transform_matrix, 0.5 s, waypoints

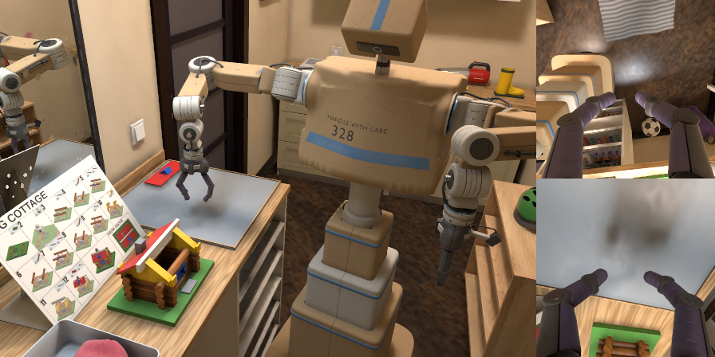R 245 -490 92, 0 1 -100, -38 92 1, 45, tips 0 -31 146, 0 30 146. L 373 289 206, 0 0 -100, 100 4 0, 24, tips 0 20 146, 0 -20 147. Base. Camera 1226 306 841, -77 -42 -48, -49 87 3
right matrix: -0.923 -0.384 -0.003 0.245 -0.384 0.923 0.014 -0.490 -0.002 0.014 -1.000 0.092; gripper: 0.045; thumb: 0.000 -0.031 0.146; index: 0.000 0.030 0.146
left matrix: -0.041 0.999 0.002 0.373 0.999 0.041 0.002 0.289 0.002 0.002 -1.000 0.206; gripper: 0.024; thumb: 0.000 0.020 0.146; index: 0.000 -0.020 0.147
base: 0.000 0.000 0.000

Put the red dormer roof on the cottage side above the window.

right matrix: -0.975 0.224 -0.003 0.183 0.224 0.975 0.006 -0.588 0.005 0.005 -1.000 0.085; index: 0.000 0.031 0.146
left matrix: -0.041 0.999 0.003 0.373 0.999 0.041 0.002 0.289 0.002 0.003 -1.000 0.206; index: 0.000 -0.021 0.146
